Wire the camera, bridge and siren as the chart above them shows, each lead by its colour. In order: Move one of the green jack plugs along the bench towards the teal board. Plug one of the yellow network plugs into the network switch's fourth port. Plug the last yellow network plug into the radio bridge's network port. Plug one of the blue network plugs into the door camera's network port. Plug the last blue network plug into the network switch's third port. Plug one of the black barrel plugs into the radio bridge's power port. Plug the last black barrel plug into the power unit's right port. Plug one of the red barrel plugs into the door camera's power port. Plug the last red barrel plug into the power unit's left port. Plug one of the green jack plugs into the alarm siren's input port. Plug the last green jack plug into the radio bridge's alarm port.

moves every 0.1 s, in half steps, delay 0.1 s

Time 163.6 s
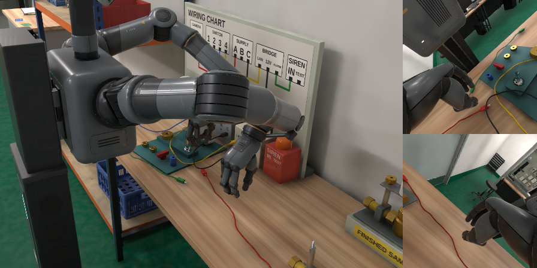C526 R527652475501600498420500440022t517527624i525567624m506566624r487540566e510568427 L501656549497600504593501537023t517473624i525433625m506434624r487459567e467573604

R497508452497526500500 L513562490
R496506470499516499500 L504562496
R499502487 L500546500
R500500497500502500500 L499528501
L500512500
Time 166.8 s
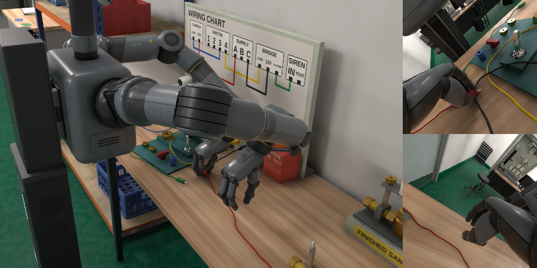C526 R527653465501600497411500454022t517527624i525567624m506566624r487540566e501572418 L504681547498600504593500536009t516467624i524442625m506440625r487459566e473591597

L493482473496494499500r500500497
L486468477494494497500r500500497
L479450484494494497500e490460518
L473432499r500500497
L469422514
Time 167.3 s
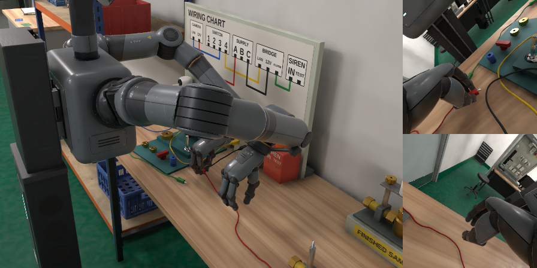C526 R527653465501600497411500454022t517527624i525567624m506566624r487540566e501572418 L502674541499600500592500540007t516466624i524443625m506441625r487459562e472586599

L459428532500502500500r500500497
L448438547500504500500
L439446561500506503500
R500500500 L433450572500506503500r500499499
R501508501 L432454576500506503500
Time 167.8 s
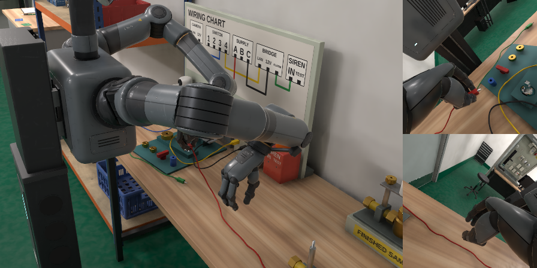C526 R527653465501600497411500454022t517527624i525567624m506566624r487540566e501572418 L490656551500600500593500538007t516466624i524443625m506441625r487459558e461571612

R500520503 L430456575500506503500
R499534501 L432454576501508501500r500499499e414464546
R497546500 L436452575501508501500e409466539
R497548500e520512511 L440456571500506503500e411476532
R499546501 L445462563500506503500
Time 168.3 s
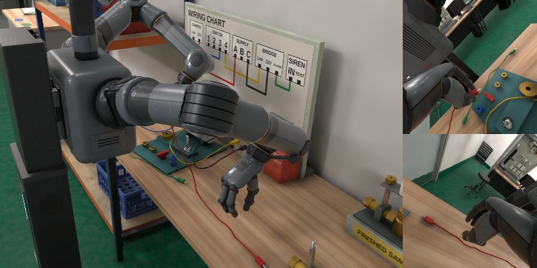C526 R527661466501600497411499454022t517527624i525567624m506566624r487540566e504572421 L472643571501600500595499532007t516465624i524443625m506441625r487458557e437561627

R499534501 L457472548
R499520501 L472482531
L486492514
hold
R500500500 L501500501501502501500
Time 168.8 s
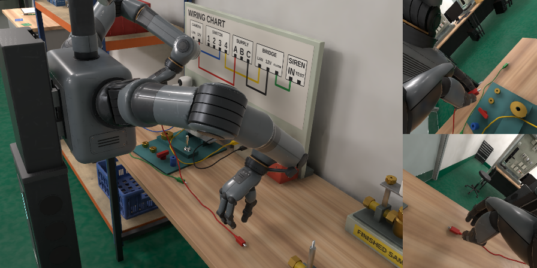C526 R526668466501600497411499454022t517527624i525567624m506566624r487540566e508574423 L462636582500600500596500530007t516465624i524443625m506441625r486458557e422559632

hold
R500502500
R503510497500496500500
R507524493499492499500
R509536489499492499500
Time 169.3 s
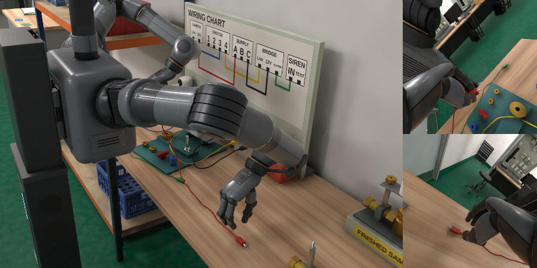C526 R526669466501600497412500453022t517527624i525567624m506566624r487540566e508574423 L462636583500600500596500529007t516465624i524443625m506441625r486458557e422559632

R510544487500492500500
R506542492500494500500
R500534494
R499522499
R500514500e501512496
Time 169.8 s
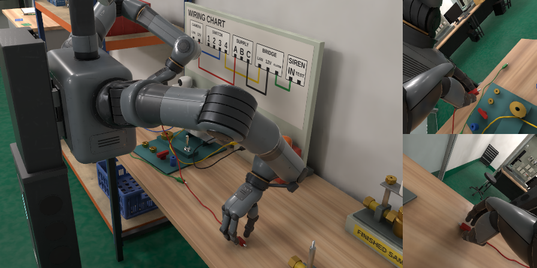C526 R528680463502600496415499448022t517527624i525567624m506566624r487540566e513576427 L462636582500600500596500529007t516465624i524443625m506441625r486458557e422559632

Re499510496
hold
Rt500503500i500498500m500498500
Rt500505500i500496500m500496500
hold
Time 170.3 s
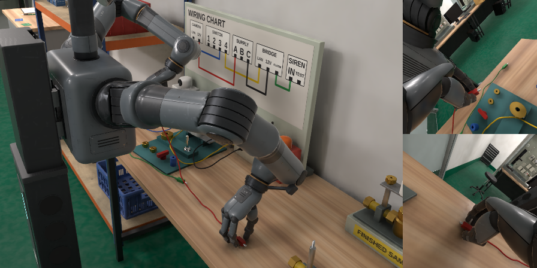C526 R528681463502600496415500448022t517528624i525566624m506566624r487540566e513578427 L462636583500600500596500529007t516465624i524443625m506441625r486458557e422559632

R499502499t500506499i500496500m500496500
R497498497t500506499i500496500m500496500
R497484500t500506499i500496500m500496500 L500496497500502500500
R499466504501500501500t500499500i500496500m500495500 L499494499500504500500
R499448504t501504499i500498499m500498499 L497492500500510500500
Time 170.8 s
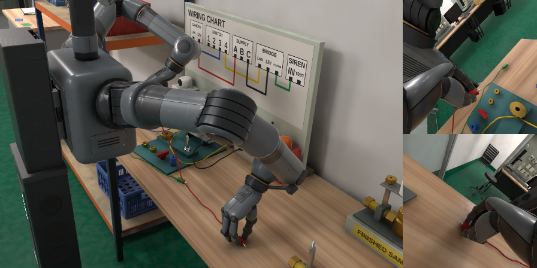C526 R528680463502600496415500448011t517533623i525561625m506560625r487540566e512577426 L462636582499600500596500528007t516465624i524443625m506441625r486458557e422559632

R497434503503500503500t502514496i500495498m500495497r500500498 L497490500500516500500
R497420506t503525491i499491496m500492495r500500497 L499486499500520500500
R499414507503500503500t503525490i499489496m500490495 L499484499500520500500
R500416508503500503500i499487496m500489495r500500497 L497488500500522500500
R499418507r500500497 L499492501500526500500
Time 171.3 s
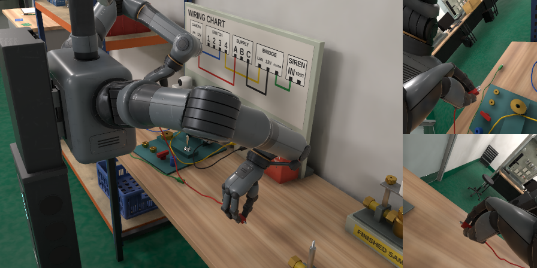C526 R528661465500600499415500448007t517535623i525560624m506559624r487540564e504574420 L462633582500600500599500514007t516465624i524443625m506441625r486458557e423558631

R499418504t502523491m500488495 L501496501500528500500
R500420500i499487495r500500497 L501498499501530501500e518488490
R501424499 L501500499500530500500
R504430499 L500500500500526500500
R503450500r500501498 L500500500500518500500
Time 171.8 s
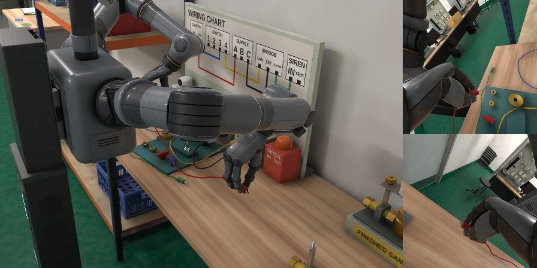C526 R528639466500600500415500447007t516535623i525559625m506559624r487540560e497572416 L462632582499600500599501487007t516465624i524443625m506441625r486458557e427556629

R499470501 L500500500500512500500
hold
R500496500r500501499
R500500500
hold
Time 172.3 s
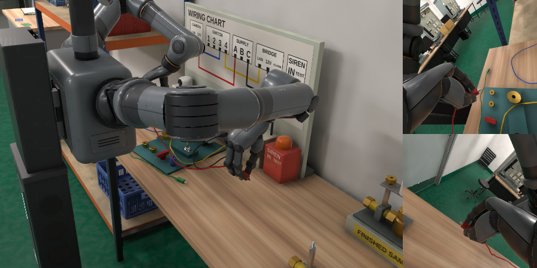C526 R528631465500600500415500448007t516535623i525559624m506559624r487542557e496571415 L462632582499600500597501478007t516465624i524443625m506441625r486458557e428555628

B500500501
B500500508
B500500522
L499500501 B500500539
R499498504 B500500553
R500498506 B500500563
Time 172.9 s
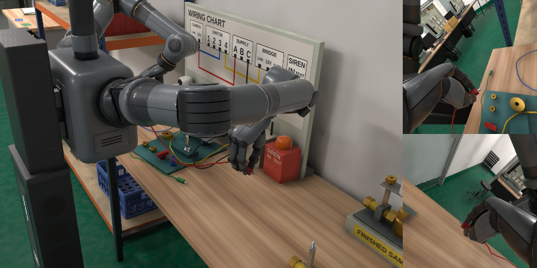C526 R531632474500600500419500441007t516535623i525559624m506559624r487542557e501571420 L456632586499600501599501485007t516465624i524443625m506441625r486458557e421555629

L497500503 B500500569
R499500501 B500500571
B500500569
B500500564
B500500555
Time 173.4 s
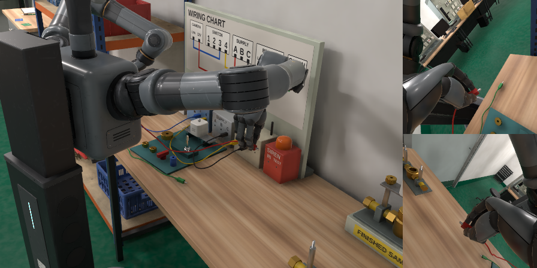C526 R536631506500600499437499422007t516535623i525559624m506559624r487542557e522571445 L435632594499600500599501511007t516465624i524443625m506441625r486458557e391555627

B500500543
B500500529
R501500496501500501500 B500500513
R503500494 L503500497
R501500496
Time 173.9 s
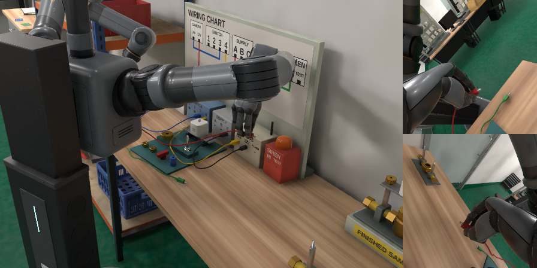C526 R536631521499600500447499415007t516535623i525559624m506559624r487542557e530571462 L425632597499600500597501523007t516465624i524443625m506441625r486458557e374555623

hold
hold
hold
hold
hold
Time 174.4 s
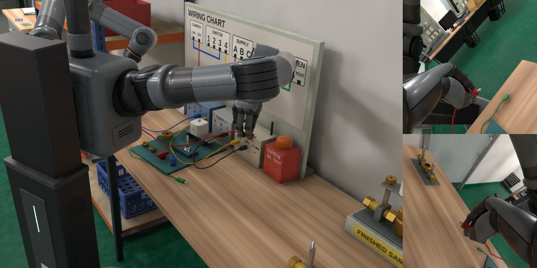C526 R536631520499600500446499416007t516535623i525559624m506559624r487542557e529571461 L425632596499600500597501523007t516465624i524443625m506441625r486458557e375555623

R496500501 L506500509500504500500
R489500506500498500500 L510502521500510500500
R476500510 L517508540500518500500
R465500515500496500500 L525512557500524500500
R458498520500494500500t504523491m500488494r500501499 L534514571500530500500
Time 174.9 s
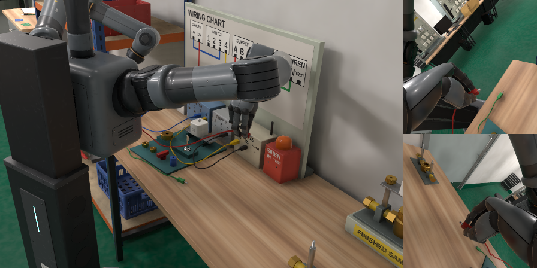C526 R532631521499600500447499415007t516535623i525559624m506559624r487542557e530571461 L429633603499600500599501513007t516465624i524443625m506441625r486458557e377556623

R453496521500494500500 L538516578501536499500e531504503
R449496522 L542516579501538499500
R446498522501496501500 L544512578503538500500
R448500524501494501500 L544512578503538500500
R450502524501494501500 L542512579501538499500
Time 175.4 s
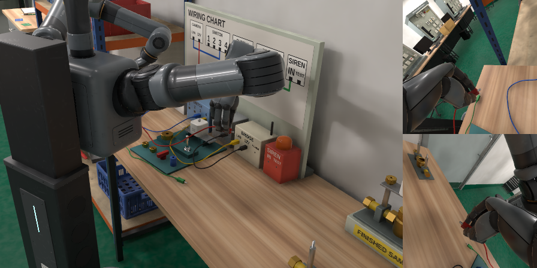C526 R519631528500600500452500412007t517535623i525559624m506558624r486543556e533570467 L440637623499600500598501480007t516465624i524443625m506441625r486458557e385558625

R452504525499494501500 L544514584501538499500
R455504525499494501500 L544516586501540499500e527506499
R453504527501494501500 L544518584501540499500e527506499
R452502525501494501500 L542518582501538499500
R455506522501494501500 L542526579503538497500
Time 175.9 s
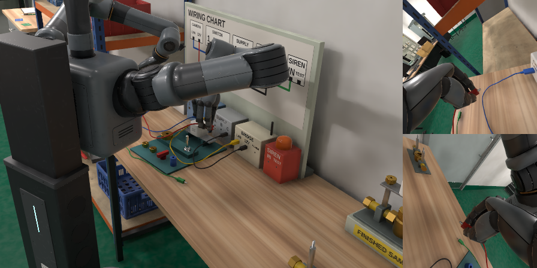C526 R506632535499600500457499410007t517535623i525559624m506558624r486543556e537569478 L452642646499600500584501446007t516465624i524442625m506441625r486458557e392561625

R462510521501496501500e506492542 L542536576504538496500
R467514518500496500500 L542550568506536494500
R470514513500494500500 L541560558507534493500
R477512506 L534562545506528494500
R484510504501498501500 L527560533504520496500
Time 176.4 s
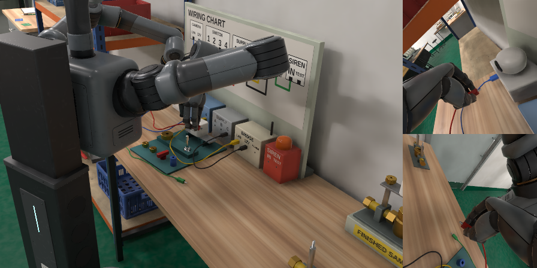C526 R496635540500600499462499408007t517535623i525559624m506558624r486543556e539568490 L464654664502600502563500422007t516465624i524442625m506441625r486458557e399568626

R492506503 L520552517503512494500
R496502501 L513542510
L506530503
R499500499 L503518500
L501508499
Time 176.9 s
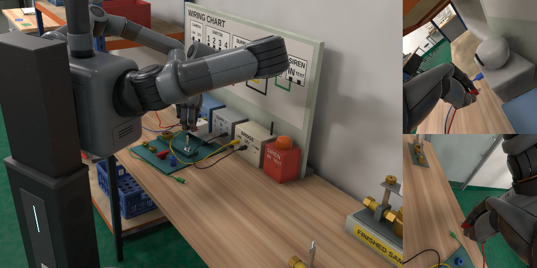C526 R494636541499600500462500407007t517535623i525559624m506558624r486543556e540568493 L468666668505600503557500418007t516465624i524442625m506441625r486458557e403576627

hold
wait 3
L500500500
hold
L506506503
L510510507500502500500
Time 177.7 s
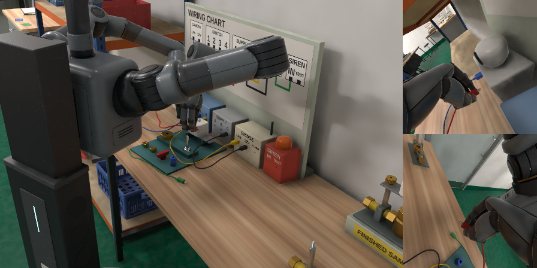C526 R494636540499600500462500407007t517535623i525559624m506558624r486543556e540568493 L468667668505600504557500418007t516465624i524442625m506441625r486458557e403577627

L516512510
L517512511501502499500
L513508507
L507500507
hold
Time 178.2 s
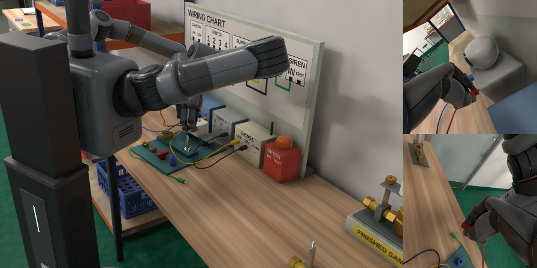C526 R494636540499600500462500407007t517535623i525559624m506558624r486543556e540568493 L472669670506600504556500417007t516465624i524442625m506441625r486458557e407580627

hold
hold
L500500500
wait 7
Rt502523491
hold
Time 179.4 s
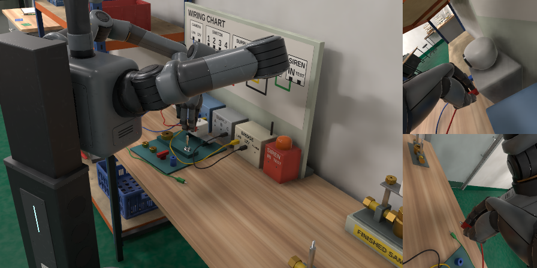C526 R494636540499600500462500407007t517535623i525559624m506558624r486543556e540568493 L472669671506600504556500417007t516465624i524442625m506441625r486458557e407580627

hold
hold
hold
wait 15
L503500500t503473489i499516493m500513493
L506502500
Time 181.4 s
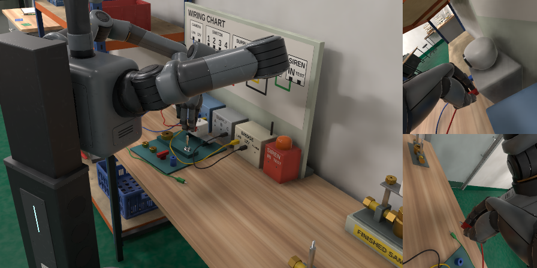C526 R494636540499600500462500407007t516535623i525559624m506558624r486543556e540568493 L472669671506600504556500417007t516465624i524442625m506441625r486458557e407580627

L507500501
L506498503
L507500504
L508500506
hold
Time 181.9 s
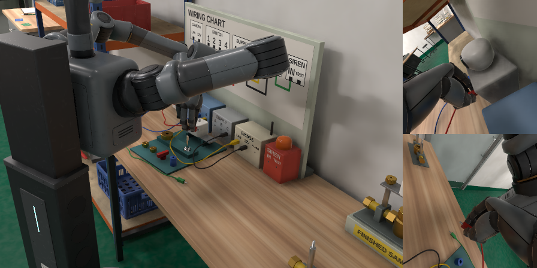C526 R494636540499600500462500407007t516535623i525559624m506558624r486543556e540568493 L474669671506600504556500417007t516466624i524443625m506442624r486458557e409581626

L504500501
hold
hold
L510500501503500497500t506473489m500513494
L514502503504500493500t507463482i498521491m500518491
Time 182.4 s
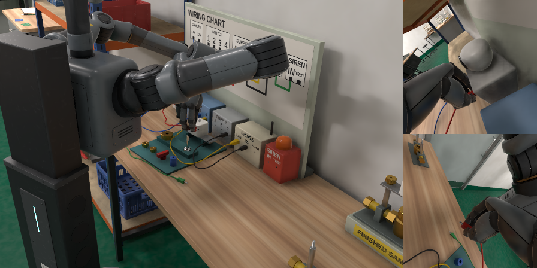C526 R494636540499600500462500407007t516535623i525559624m506558624r486543556e540568493 L474669671506600504556500417007t515466624i524443625m506441624r486458557e409582626

L518500504506502492500t508459478i498524489m500520489
L518498504506502492500m500521488
L517500503504500493500t509459477
Li498525488
hold
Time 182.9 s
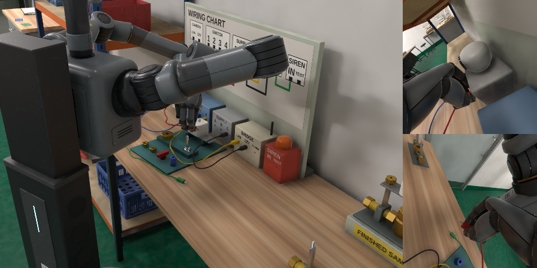C526 R494636540499600500462500407007t516535623i525559624m506558624r486543556e540568493 L476669672511599508556501417006t515465623i524442625m506441624r486458557e409581626

hold
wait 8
L513498501
Lt510459478
hold
hold
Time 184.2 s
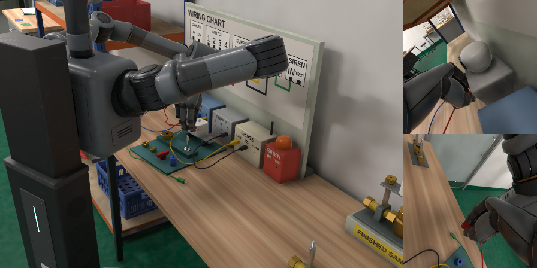C526 R494636540499600500462500407007t516535623i525559624m506558624r486543556e540568493 L476669672511599508556501417006t515464623i524442625m506441624r486458557e409581626

hold
hold
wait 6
L504502499t511459477
L496502496501500499500
Rt504523491 L496502496
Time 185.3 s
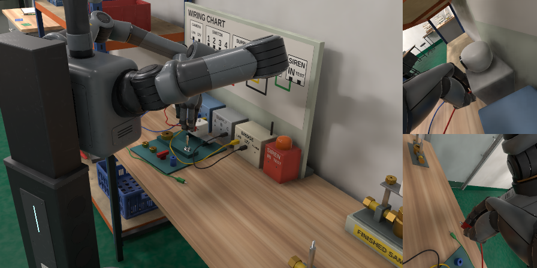C526 R494636540499600500462500407007t516535623i525559624m506558624r486543556e540568493 L475669672511599508556501417006t517465623i524442625m506442624r486458557e408581626

L497502497t507468485i498520491m500516492
L499502499t501488497i499507498m500505498
R499500501500498500500 L499502501t499500500i500499500m500499500
L499500501t499501500i500499500m500498500
L497498500t499501500i500498500m500498500
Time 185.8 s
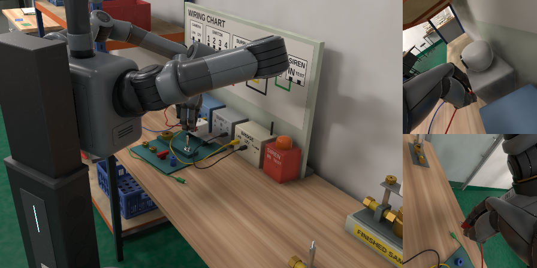C526 R494636540499600500463500407007t517535623i525559624m506558624r486543556e540568493 L475670672511599509556501417009t517467624i525441626m506441625r486458557e408580627

L496488499t500501500i500498500m500498500
L496474499t500504499i501494499m500495500r500501502
L494454494t500506499i501493499m500494500r500501505
R500498497500502500500 L492438486499502501500t500501499i500499499m500499500r500502506
R500498497500504500500 L489432472499510504500t500504500i500496500m500496500r500501506
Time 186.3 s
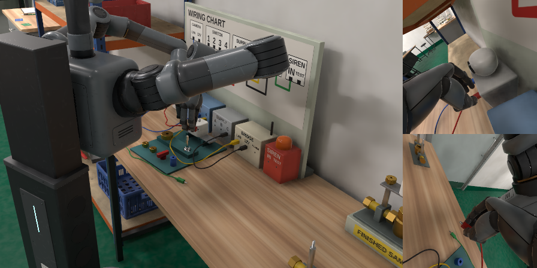C526 R494636541499600500463500407007t517535623i525559624m506558624r486543556e540568493 L474662671511599509556501417021t517472623i525434625m506435625r487459560e405577627

R500500497500508500500 L489438458496516507500r500501505
R499500499500514500500 L492448443494524508500t500506500i501494500m500494500e475452491
R500500497500522500500 L495458435494530511500t500502500i500498500m500498500r500500502
R503500497500528500500 L497464432494534511500t500506500i501494500m500494500
R503500497500530500500 L500466432494534511500t500502500i500498500m500498500
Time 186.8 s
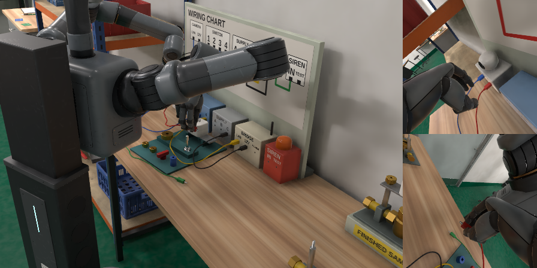C526 R494636540499600500450499413007t517535623i525559624m506558624r486543556e540568490 L471648657505600503537501407029t517476623i526430625m506430625r487460566e398564625

R503500497500532500500 L507474436497534508500t500507500i501494500m500494500
R501502499500532500500 L517484441497536506500t500502500i500498500m500498500
R501500499500532500500 L526492446499536504500t500506500i501494500m500494500
R501500499500530500500 L533500451499536501500t500502500i500498500m500498500
R503500497500528500500 L533502451499536499500t500506500i501495500m500494500
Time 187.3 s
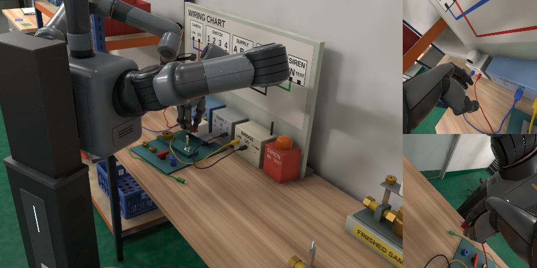C526 R495636539499600500427499432007t517535623i525559624m506558624r486543556e538570482 L475643640500600501504501400043t517483623i526423625m506423625r487460566e395558623

R503498497501524499500 L531502449500536500500t500502500i500499500m500498500
R500498497500518500500 L533500451500536500500t500506500i501495500m500495500
R499500499500510500500 L533502451499536499500t500502500i500498500m500499500
R500500500500504500500 L531504452499536499500t500506500i501494500m500495500
L530504453500536500500t500502500i500498500m500498500
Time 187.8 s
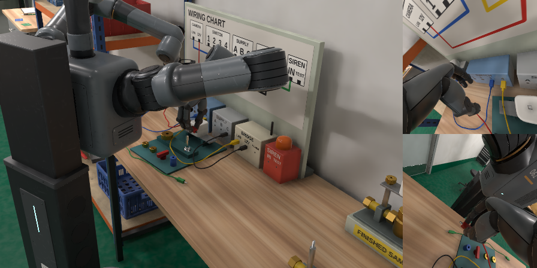C526 R495636539500600500416500445007t517535623i525559624m506558624r486543556e537570476 L484644626500600501470501405053t517488623i527419625m506419625r487460566e397558622

L531504452500536500500t500506500i501495500m500494500e514496494
L531504449499536499500t500502500i500498500m500498500
L534506449499536499500t500505500i500495500m500495500
L535512451500536500500t500502500i500498500m500498500
L537520455500534500500t500504500i500497500m500496500
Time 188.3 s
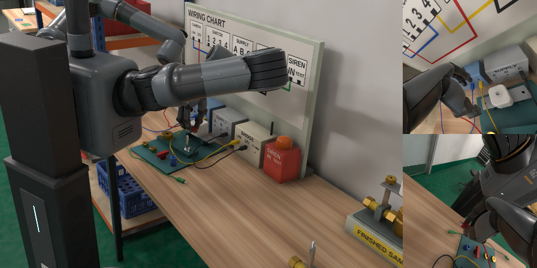C526 R495636539499600500416500445007t517535623i525559624m506558624r486543556e537570476 L493645612500600500440500420065t517494623i527412625m506413625r487460566e401558621

L534526460499530499500t500502500i500498500m500498500
L526526472499522499500
L516520482500514497500
L507510490
L501504496500502500500
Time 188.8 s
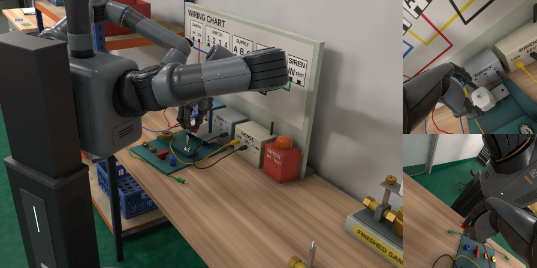C526 R496636539499600500416500445007t517535623i525559624m506558624r486543556e537570476 L500651604501600500424501435069t516496624i527410625m506410625r487460566e407562621

L500500500
hold
Li500501500
L499510501
L499524501t500499500m500501500
L500534503t501495500i500501500m500502500
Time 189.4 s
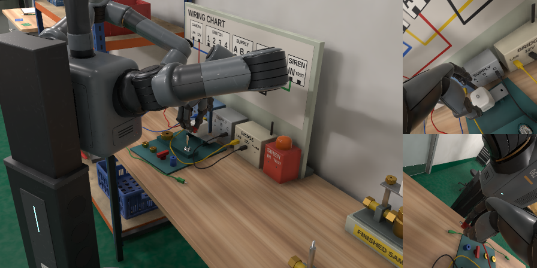C526 R495636539499600500416500445007t517535623i525559624m506558624r486543556e537570476 L500652604501600500424501435069t516496623i527411625m506410625r487460566e408563621

L501538504t500498500
L501536501t500496500i500502500m500502500
L499534499t500501500i500501500m500501500
L499530499m500499500
L500528500m500499500
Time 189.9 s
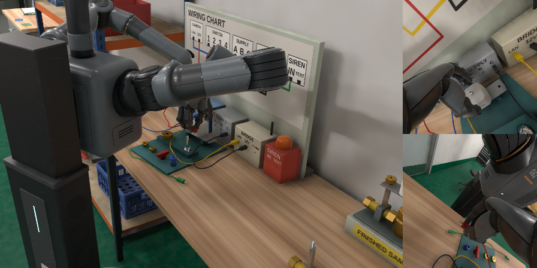C526 R495636539499600500416500445007t517535623i525559624m506558624r486543556e537570476 L500662604501600500424501435063t517493624i527412625m506412625r487460566e411567622

L501524501
L500518503
L500510500
hold
L500500500
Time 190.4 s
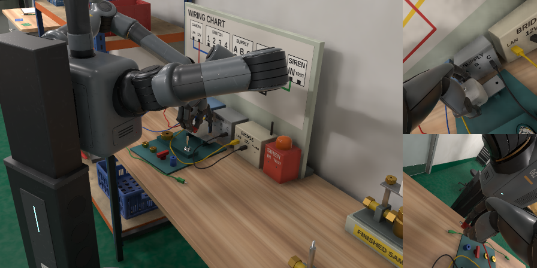C526 R495636539499600500416500445007t517535623i525559624m506558624r486543556e537570476 L500667604501600500424501435065t517494624i527412625m506412625r487460566e413571622

Lt500497500i500502500m500503500
Lt500491500i499508500m500508500
Lt500498500i500501500m500501500
Lt500494500i500502500m500502500r500500499
Lt500497500i500503500m500504500r500500501
Rt502523491i499487495m500490495 Lt500496500
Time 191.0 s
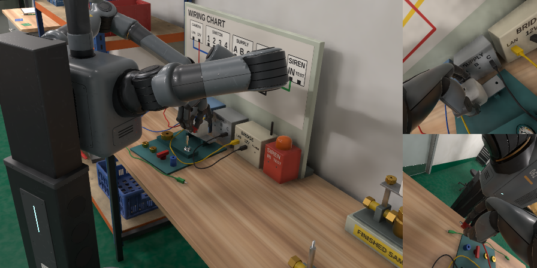C526 R495636539499600500416500445007t517535623i525559624m506558624r486543556e537570476 L500667604501600500424501435057t517489624i527416625m506415625r487460566e413571622

Lt500502500i500501500m500505500r500500501
Lt500496500i500501500m500501500r500500499
Lt501491499i500503499m500502499r500500497
Lt501486499i500505500m500504499
Lr500500497
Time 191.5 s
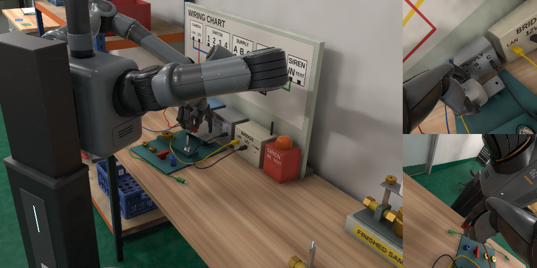C526 R495636539499600500416500445007t516535623i525559624m506558624r486543556e537570476 L500667604501600500424501435053t517488624i527418625m506418625r487460566e413571622

L500498497500502500500t501487499i499507500m500507499r500500497
L501498493500504500500r500500497
L501498487500508500500t500488499r500500497
L500496483500510500500r500500497
R499500499 L500498480500508500500
